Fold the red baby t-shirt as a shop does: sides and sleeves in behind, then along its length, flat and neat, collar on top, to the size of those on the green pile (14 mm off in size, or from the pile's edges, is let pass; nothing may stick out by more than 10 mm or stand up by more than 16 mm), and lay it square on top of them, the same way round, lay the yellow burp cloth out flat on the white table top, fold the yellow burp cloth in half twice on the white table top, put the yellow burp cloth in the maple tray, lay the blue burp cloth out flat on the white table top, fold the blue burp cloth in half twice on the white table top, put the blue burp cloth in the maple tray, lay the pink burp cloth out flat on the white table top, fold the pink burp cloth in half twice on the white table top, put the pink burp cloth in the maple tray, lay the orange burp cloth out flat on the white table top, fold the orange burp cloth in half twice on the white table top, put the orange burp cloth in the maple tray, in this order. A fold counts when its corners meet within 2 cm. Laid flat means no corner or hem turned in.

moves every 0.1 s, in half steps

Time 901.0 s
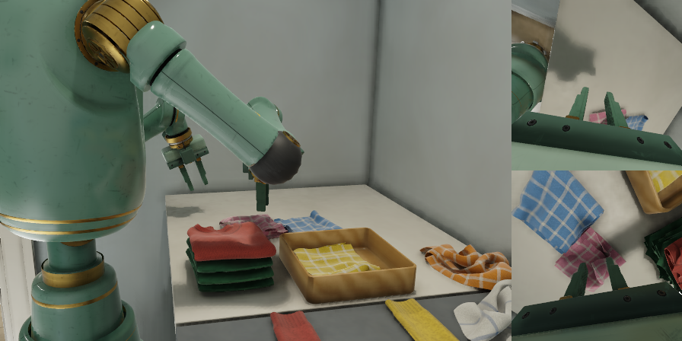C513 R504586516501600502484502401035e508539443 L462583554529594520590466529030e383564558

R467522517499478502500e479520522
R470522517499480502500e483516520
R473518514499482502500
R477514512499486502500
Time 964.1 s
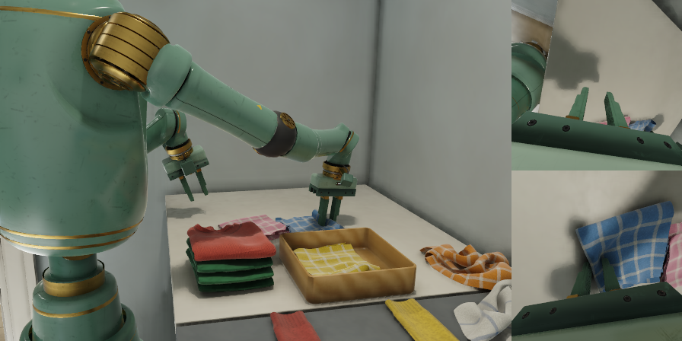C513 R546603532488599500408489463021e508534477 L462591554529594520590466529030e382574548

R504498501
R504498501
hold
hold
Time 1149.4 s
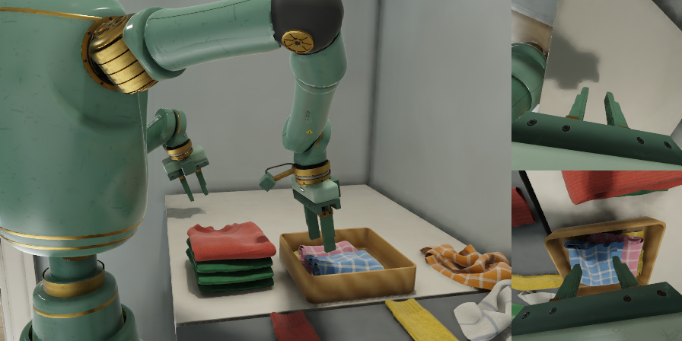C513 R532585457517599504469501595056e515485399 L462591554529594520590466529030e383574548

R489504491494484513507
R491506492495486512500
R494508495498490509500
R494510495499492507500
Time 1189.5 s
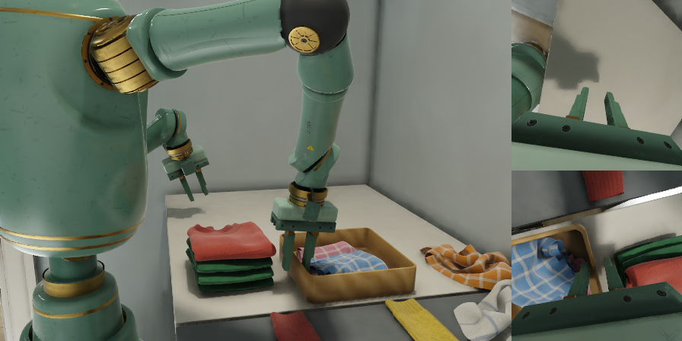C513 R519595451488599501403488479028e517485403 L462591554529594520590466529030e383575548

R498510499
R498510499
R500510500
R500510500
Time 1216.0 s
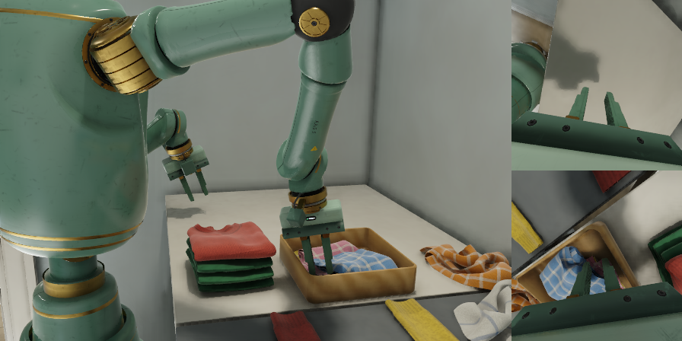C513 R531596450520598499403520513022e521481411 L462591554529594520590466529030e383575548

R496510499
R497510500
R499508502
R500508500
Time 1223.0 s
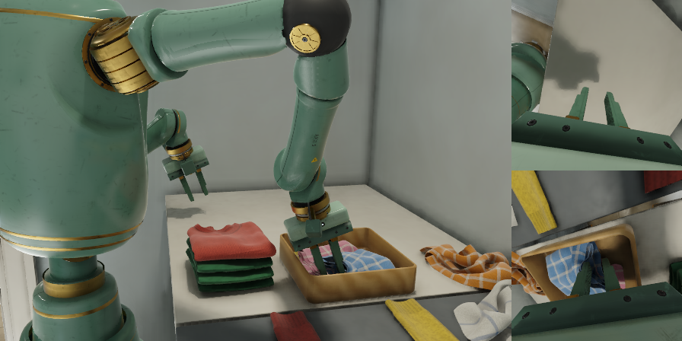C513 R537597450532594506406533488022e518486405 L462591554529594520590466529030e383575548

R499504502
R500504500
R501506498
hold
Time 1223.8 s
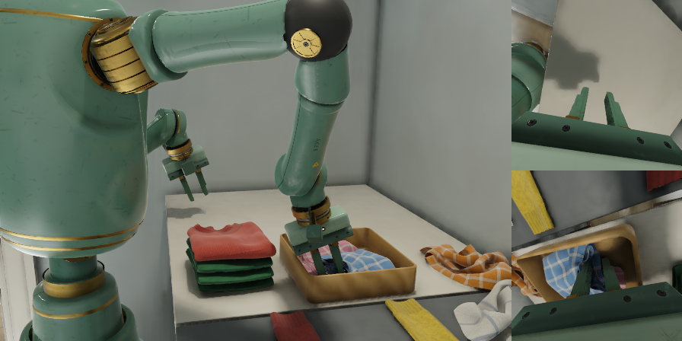C513 R537599450532595507406533488022e519488405 L462591554529594520590466529030e383575548

R498506499
R500498500
hold
hold
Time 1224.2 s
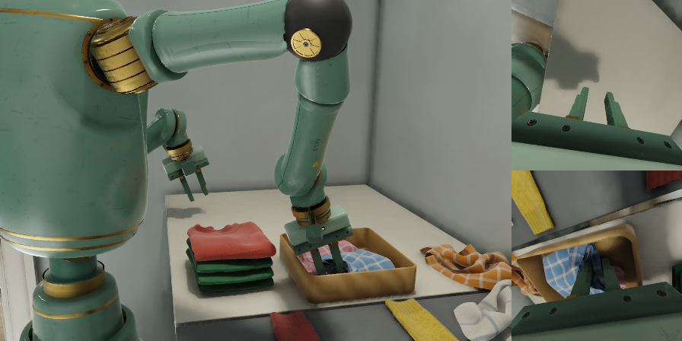C513 R537599450532595507406533488022e519488405 L462591554529594520590466529030e383575548

hold
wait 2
R500500500500500500503
R501500498500500500496
R503500500
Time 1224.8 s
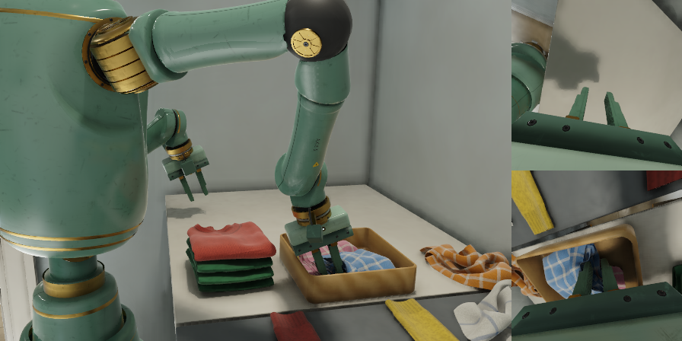C513 R537599450532595507406533488017e519488405 L462591554529594520590466529030e383575548

R503500500500500497500
R503500500500500497497
R503500500500500497494
hold
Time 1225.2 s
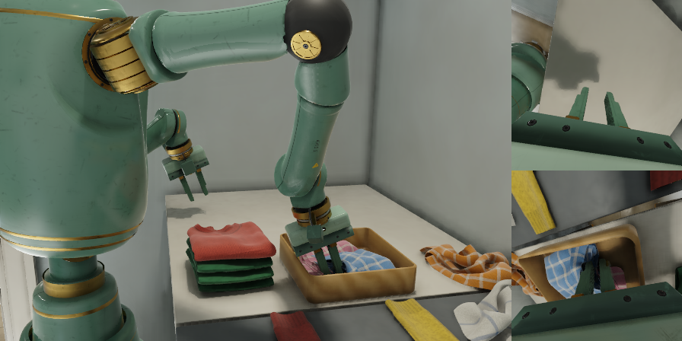C513 R538599450534594506407534488012e519488405 L462591554529594520590466529030e383575548

R502498501501500498497
R503498503
R504500501500500497500
R503500500500500497500
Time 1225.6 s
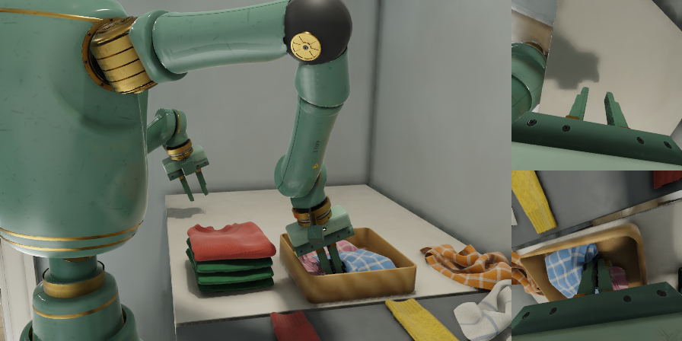C513 R539599450535593507407536488007e519488405 L462591554529594520590466529030e383575548

R500498500500500497497
R500498500
R500500500501500498505
hold
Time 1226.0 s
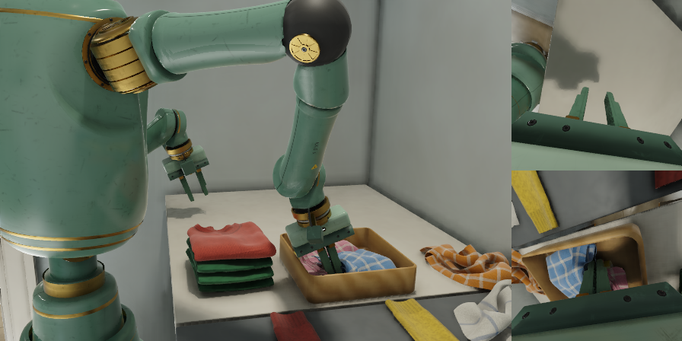C513 R539599450536593507408537488003e518489404 L462591554529594520590466529030e383575548

hold
hold
hold
hold
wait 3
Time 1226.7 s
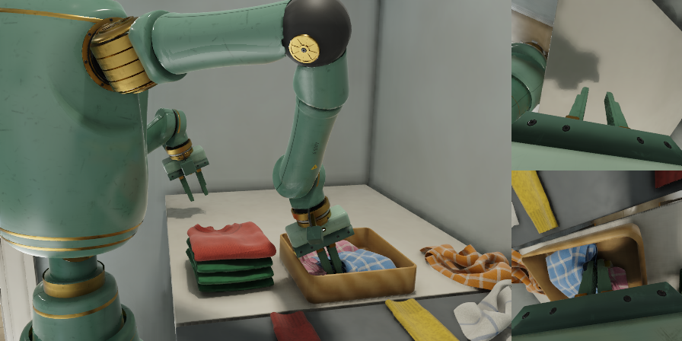C513 R539599450536593507408537488005e518489404 L462591554529594520590466529030e383575548

R500500500500500500497
hold
R500502500
R500504500
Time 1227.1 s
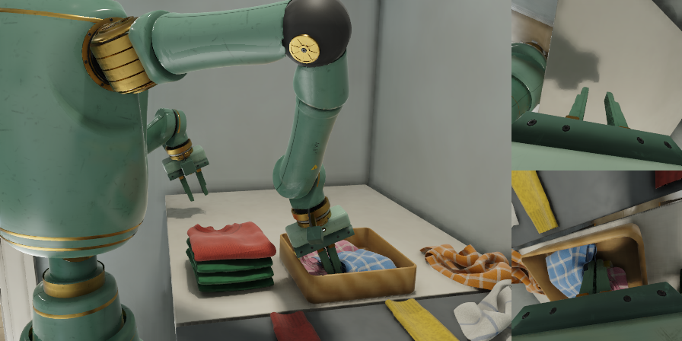C513 R539599450536593507408537488002e518489404 L462591554529594520590466529030e383575548

hold
R500500500500500500507
hold
hold
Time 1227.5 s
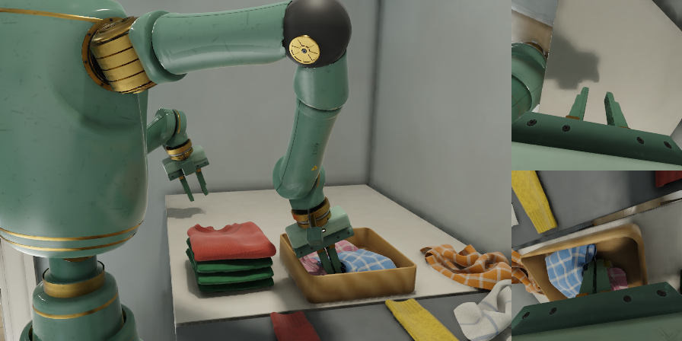C513 R539599450536593507408537488003e518489404 L462591554529594520590466529030e383575548

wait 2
R500502500
hold
R500500500
R497500500
hold
R494502500
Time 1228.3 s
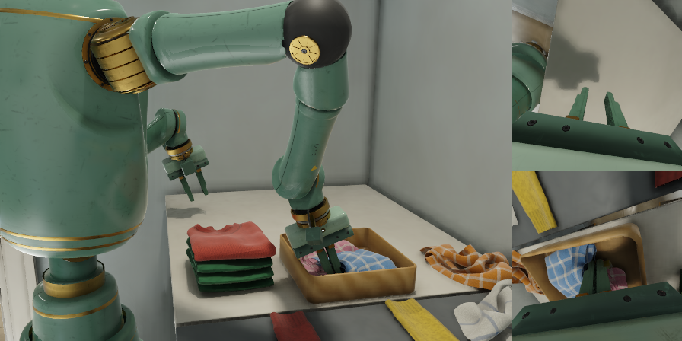C513 R539600450536593507408537488003e518490404 L462591554529594520590466529030e383575548

R494502500
R494502500
R494502500
R493502499
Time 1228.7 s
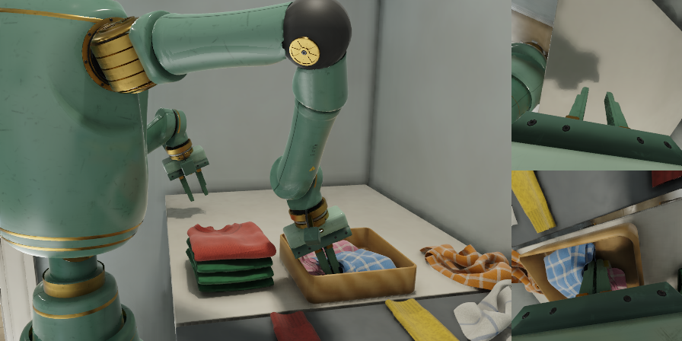C513 R538600450537593507408537488003e518490404 L462591554529594520590466529030e383575548

R493502499
R493502499
R492502501
hold
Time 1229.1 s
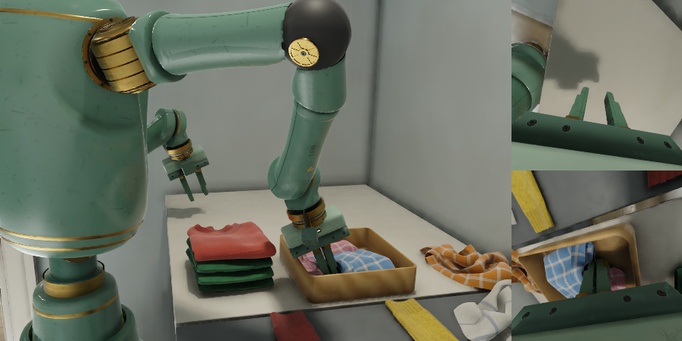C513 R537600450537593507408537488003e518490404 L462591554529594520590466529030e383575548

R493504499
R493504499
R493502499
R493502499
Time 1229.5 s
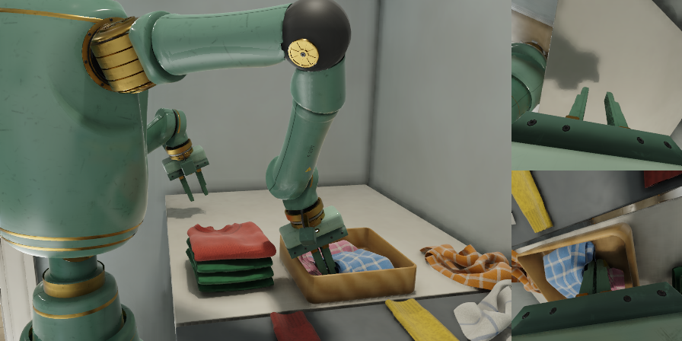C513 R536600450537593507408538488003e518491404 L462591554529594520590466529030e383575548

R493502499
R493504499
R492504501
R492502501
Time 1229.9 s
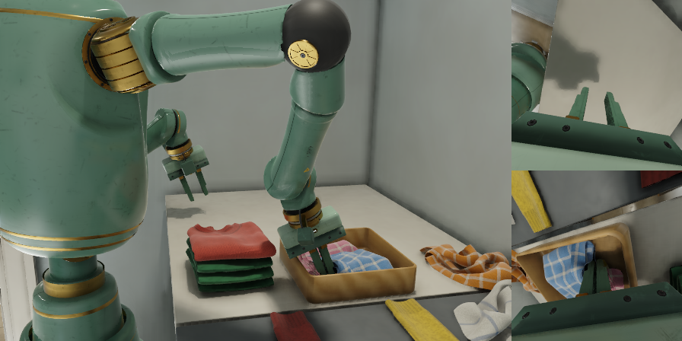C513 R535600451537593507408538488003e518491403 L462591554529594520590466529030e383575548

R492502501
R493504499
R493504499
R490502499
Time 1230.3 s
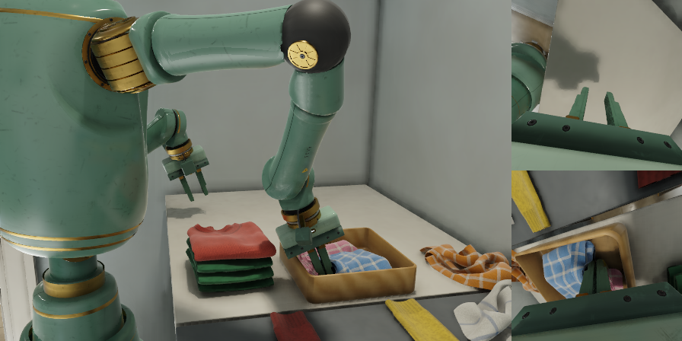C513 R534600451537593507408538488003e518491403 L462591554529594520590466529030e383575548

hold
hold
hold
R497496500499502504515
R497488500498504509509
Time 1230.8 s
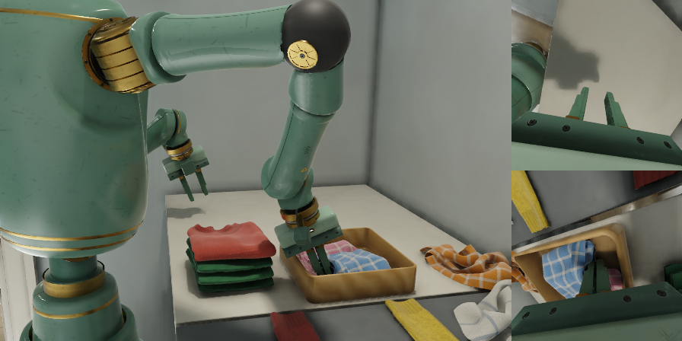C513 R534600451537593507408537488003e518491403 L462591554529594520590466529030e383575548

R497478500500510513500
R494470500500514516506
R492472501500518516500
R493476502500522513503
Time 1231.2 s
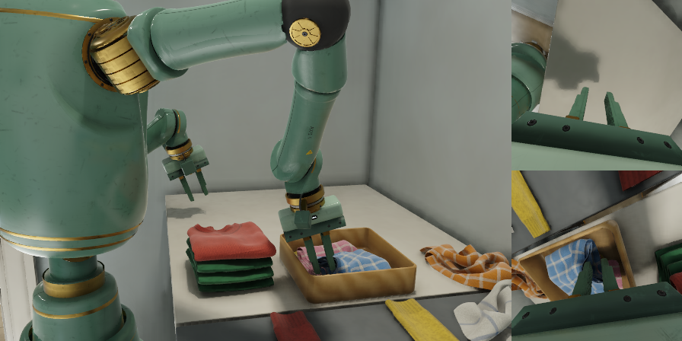C513 R533595451528596504404528496018e518483405 L462591554529594520590466529030e383575548

R495484503499524510500
R495488503501528508504
R495490503499530507500
R495492503499530507504
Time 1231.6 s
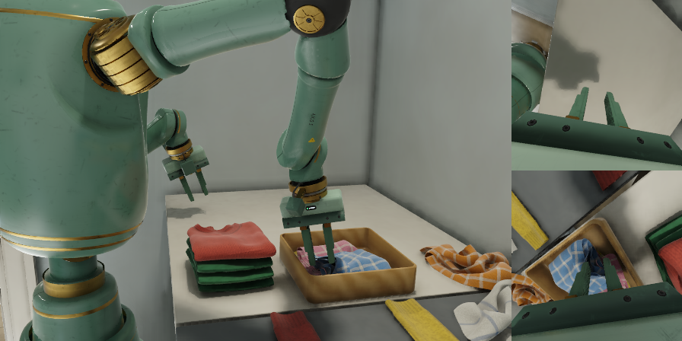C513 R532591451520598499404520519025e519479408 L462591554529594520590466529030e383575548

R495492506500530506500
R495492509500532506504
R495496509501532508500
R495498506501532508504
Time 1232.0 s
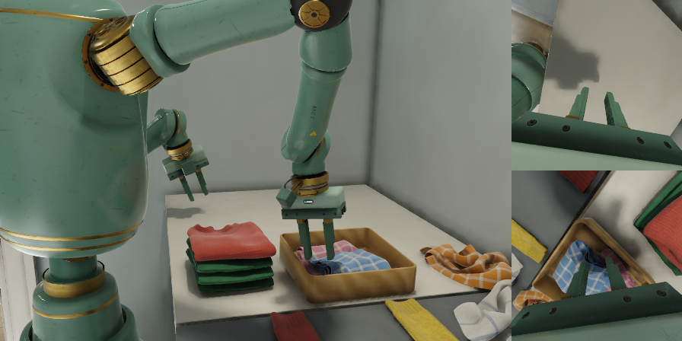C513 R531590453515599495409516539033e520478412 L462591554529594520590466529030e383575548

R495498506500532506500
R495500506499532504505
R493502505497530503500
R495504503497530503504
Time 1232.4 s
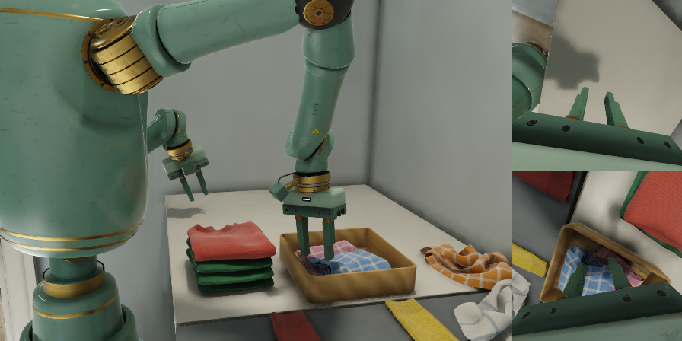C513 R529590454509599491423512562042e521477416 L462591554529594520590466529030e383575548

R495506503497528503500
R495508503497526503500
R493508505499524502500
R493508505499522502506
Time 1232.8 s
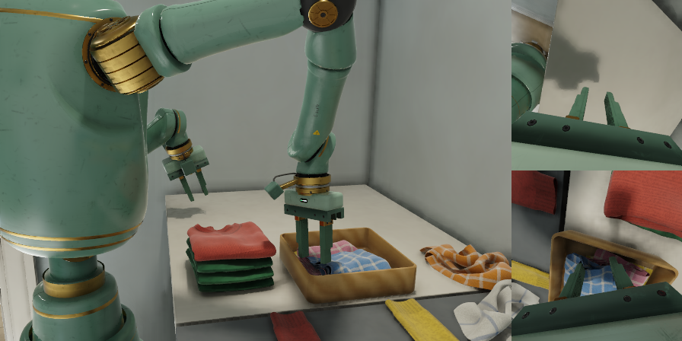C513 R528592455505599488437512577046e523477421 L462591554529594520590466529030e383575548

R495508503499518502500
R497508503499516502500
hold
R500500500500502500500
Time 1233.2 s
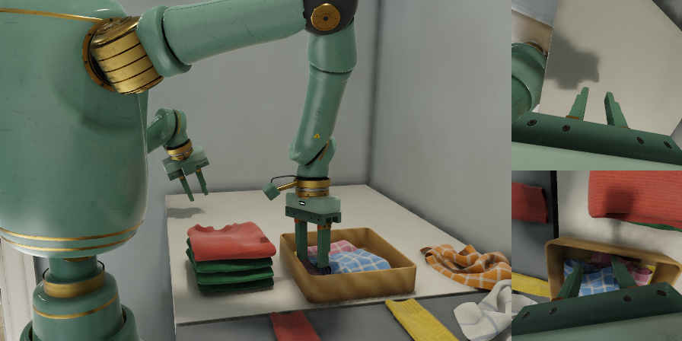C513 R528593456502599487446512583052e524478423 L462591554529594520590466529030e383575548

R500498500
hold
hold
R500504500
R500508500
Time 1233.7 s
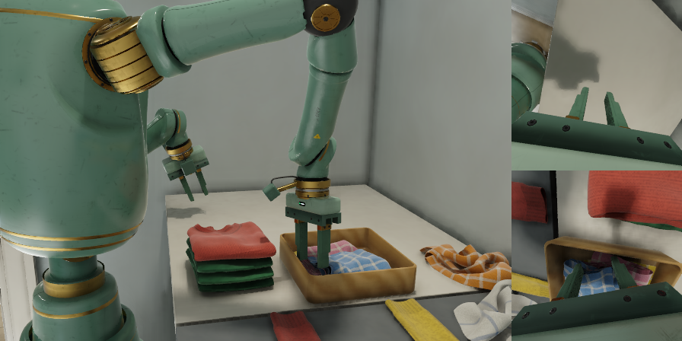C513 R528594456502599487446512583052e524479423 L462591554529594520590466529030e383575548

R502508501
R502508501498500499500
R500508500
R500506500
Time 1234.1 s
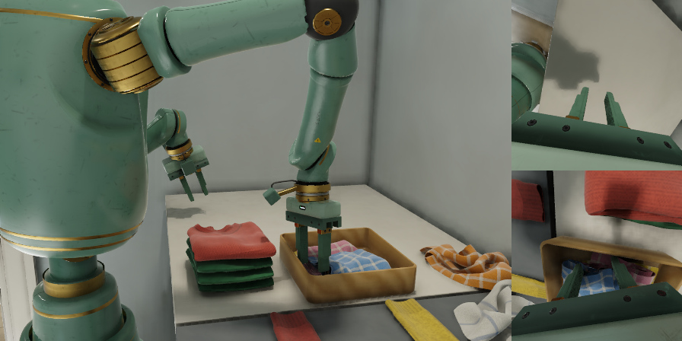C513 R528596456503599486446513583052e525480425 L462591554529594520590466529030e383575548

R500506500501500498500
R500508500
R500508500
R500506500
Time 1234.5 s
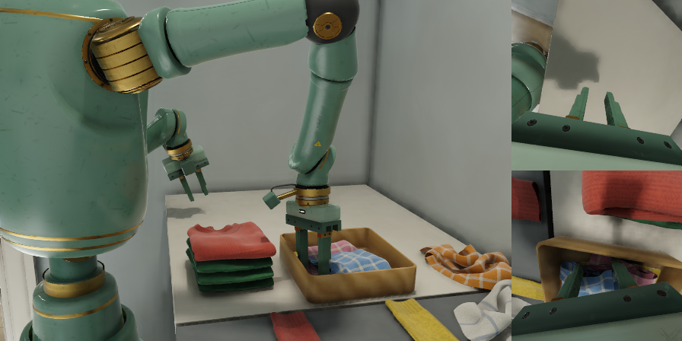C513 R528598456503599486446513583052e525481426 L462591554529594520590466529030e383575548

R500506500e502510501
R498508499e503510500
R498508499e502510501
R500508500e502508504
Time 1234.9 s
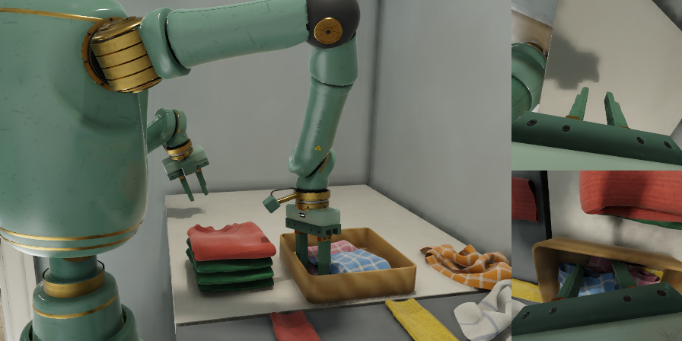C513 R528599456503599486446513583052e525483426 L462591554529594520590466529030e383575548

R500508500e502508504
R500508500e502508504
R500510500e502510504
R500498500
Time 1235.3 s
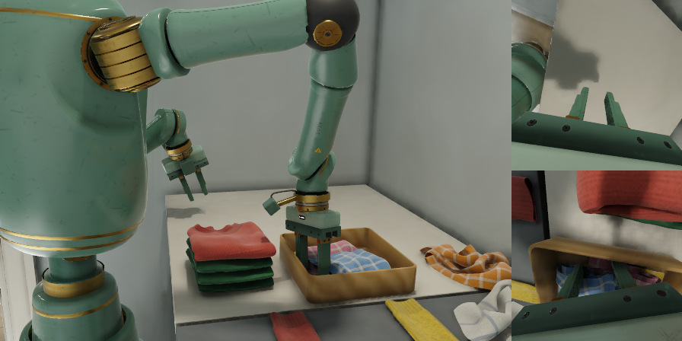C513 R528600456504599487446513583051e526484426 L462591554530594520589466529030e383575548

hold
hold
hold
hold
hold
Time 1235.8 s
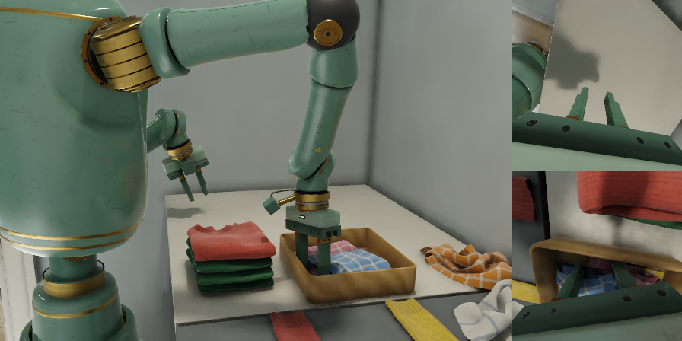C513 R528600456503599487446513583052e526484426 L462591554529594520590466529030e383574548

R500502500
R500502500498500499500
R500504500
hold
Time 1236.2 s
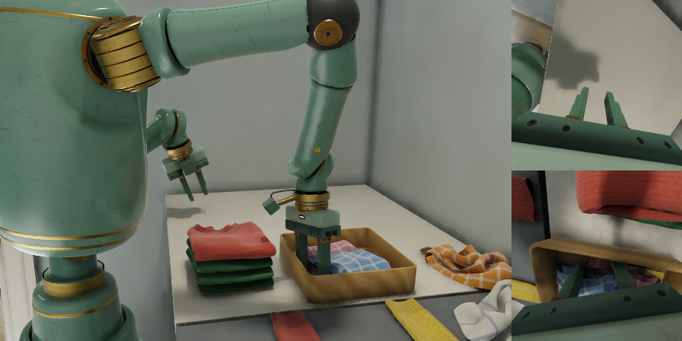C513 R528600456504599486446514583052e526484427 L462591554529594520590466529030e383574548

hold
R500502500
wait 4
R500500500
hold
R500502500
hold
hold
hold
R500502500502500501500
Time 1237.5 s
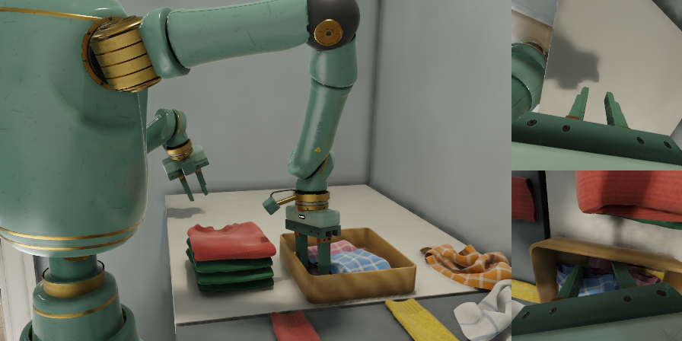C513 R528600456504599486446514583052e526484427 L462591554529594520590466529030e383574548

R500502500503500503500
R500502500503500503500
R500502500503500503500
R500502500506500502500
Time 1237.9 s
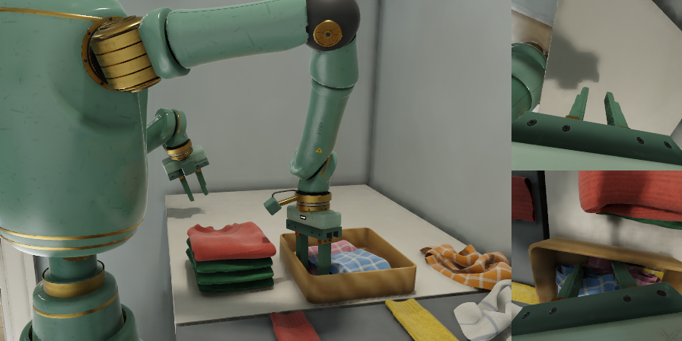C513 R528600456502599488446511583052e525484425 L462591554529594520590466529030e383574548

R500502500506500502500
R500502497503500503500
hold
R500502500
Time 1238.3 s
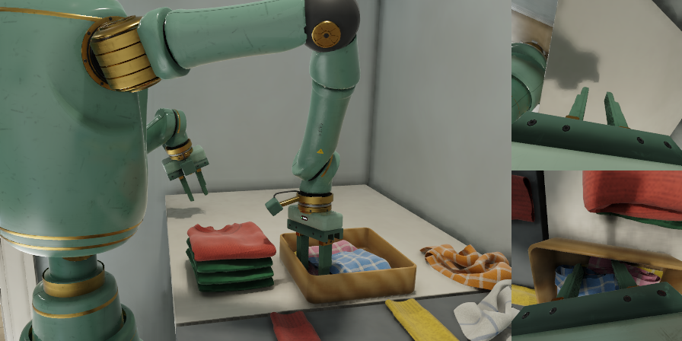C513 R528600456501600491446508584052e525484423 L462591554529594520590466529030e383574548

hold
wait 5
R500502500502498501497
R500502500500498500496
R500502497500498500507
